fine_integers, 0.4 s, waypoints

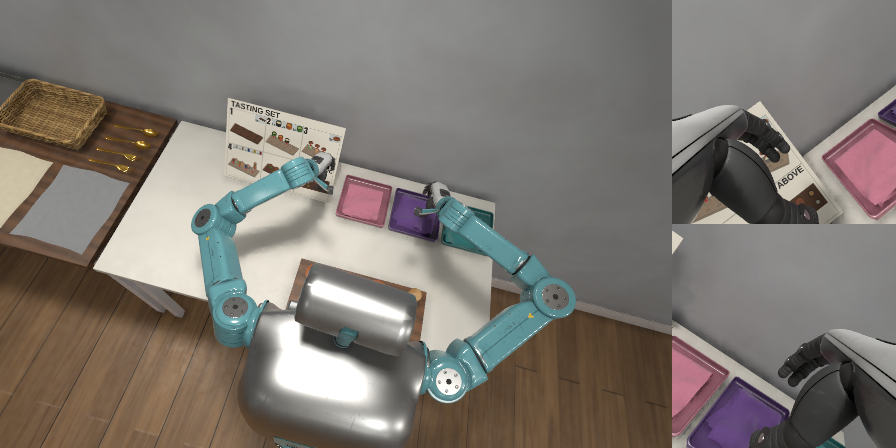R 578 -171 1081, 15 17 -97, 99 -4 14, 63, tips 15 8 125, 21 86 125, 4 86 125. L 579 148 1081, 13 -19 -97, -99 8 -14, 64, tips 15 -8 124, 21 -87 126, 4 -86 125. Base. Camera -79 55 2051, 46 2 -89, 23 -97 10
57826,-17087,108109,-22178,-21682,-3563,6273,1474,803,12459,2097,8565,12537,396,8588,12531,57910,14769,108119,20843,-22788,3522,6362,1476,-782,12425,2130,-8662,12575,406,-8626,12547,0,0,0

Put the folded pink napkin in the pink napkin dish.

57890,-17152,108247,-22210,-21638,-3488,9599,1486,-1096,12370,2099,10406,12448,393,10488,12539,57993,14781,108241,20886,-22803,3414,9600,1467,1015,12353,2130,-10262,12575,406,-10426,12547,5,0,0
